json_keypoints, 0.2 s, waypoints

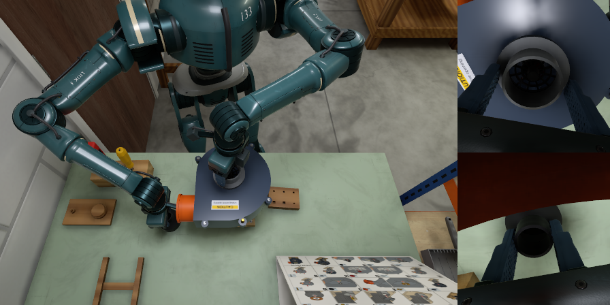R 424 -312 821, 0 0 -100, 94 -34 0, 37. L 430 -100 1021, 0 0 -100, -64 77 0, 74. Base. Camera 713 -201 1635, -47 17 -87, 34 94 -1
{"right": {"points": [424.6, -311.5, 940.8, 397.8, -301.9, 820.8, 451.2, -321.5, 820.8]}, "left": {"points": [429.7, -99.4, 1140.6, 399.8, -63.5, 1020.5, 459.9, -135.5, 1020.7]}, "base": [0.0, 0.0, 0.000]}

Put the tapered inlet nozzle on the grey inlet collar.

{"right": {"points": [424.6, -311.5, 945.8, 403.6, -304.0, 825.8, 445.4, -319.4, 825.8]}, "left": {"points": [430.4, -98.8, 1160.6, 400.5, -62.8, 1040.6, 460.6, -134.8, 1040.7]}}
